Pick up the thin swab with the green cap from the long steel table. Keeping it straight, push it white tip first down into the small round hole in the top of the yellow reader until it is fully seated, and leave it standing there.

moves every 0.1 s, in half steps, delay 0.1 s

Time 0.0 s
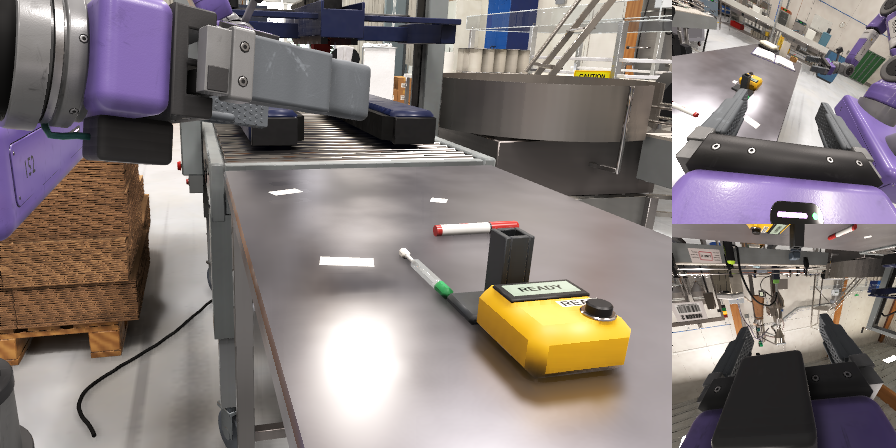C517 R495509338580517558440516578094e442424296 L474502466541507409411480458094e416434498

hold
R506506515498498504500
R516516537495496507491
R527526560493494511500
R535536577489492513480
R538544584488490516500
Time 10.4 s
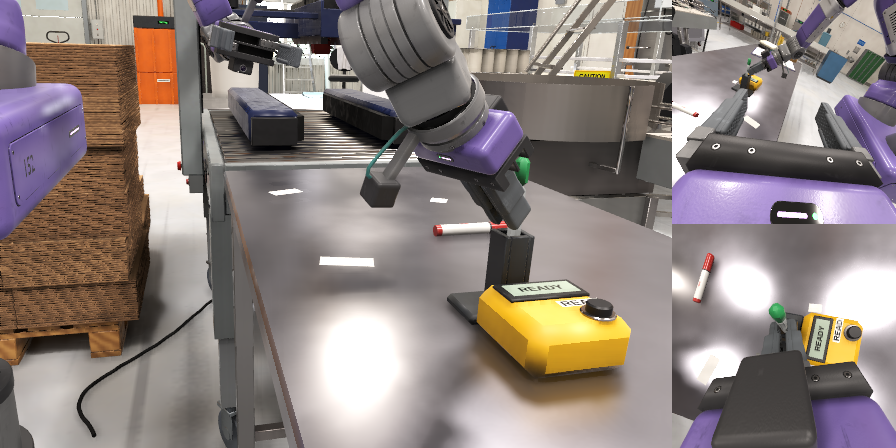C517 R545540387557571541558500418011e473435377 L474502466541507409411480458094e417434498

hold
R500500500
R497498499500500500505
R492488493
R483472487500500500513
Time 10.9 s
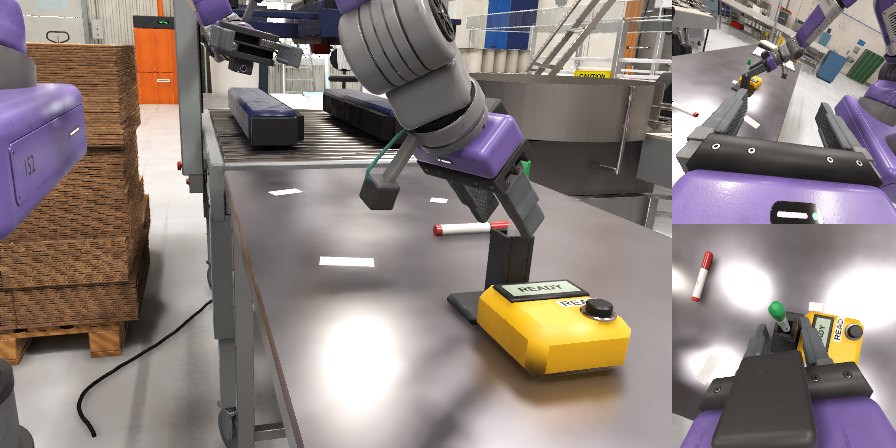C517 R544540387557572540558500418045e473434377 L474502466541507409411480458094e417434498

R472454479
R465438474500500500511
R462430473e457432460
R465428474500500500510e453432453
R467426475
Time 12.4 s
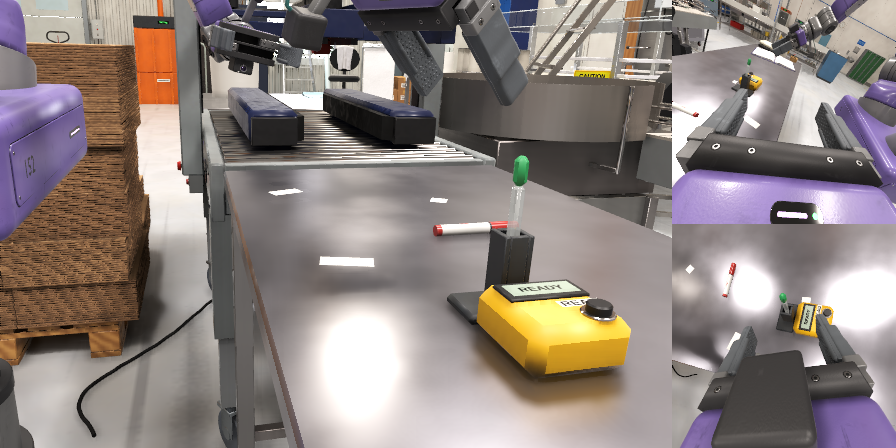C517 R529508376557572540557500418084e451406358 L474502466541507409411480458094e416434498

R500500500
hold
hold
hold
hold
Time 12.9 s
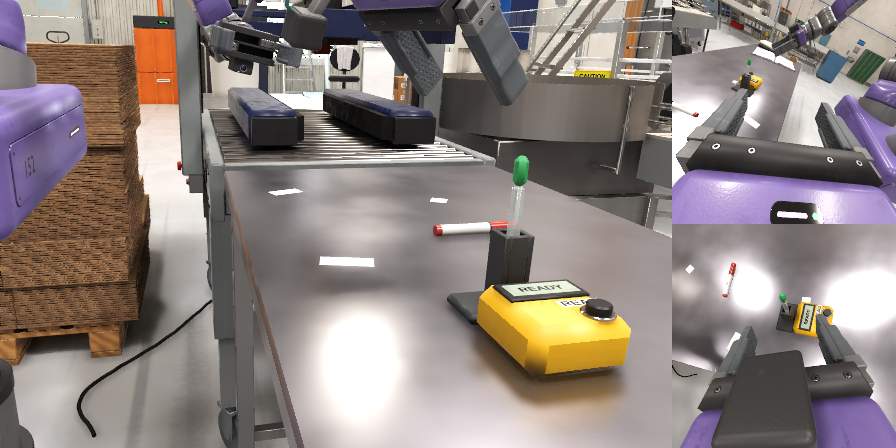C517 R529508376557572540557500418084e451406358 L474502466541507409411480458094e416434498

done
